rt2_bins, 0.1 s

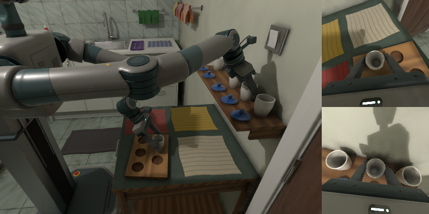R 946 -93 1084, 59 5 -81, 9 -100 0, 60. L 562 -75 803, 57 -16 -81, -27 -96 0, 74. Base. Camera 525 -715 1437, 6 84 -54, 100 -8 -2

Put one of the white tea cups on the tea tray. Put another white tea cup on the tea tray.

0 128 128 131 128 128 128 144 127 128 130 128 128 128 108 128 128 128
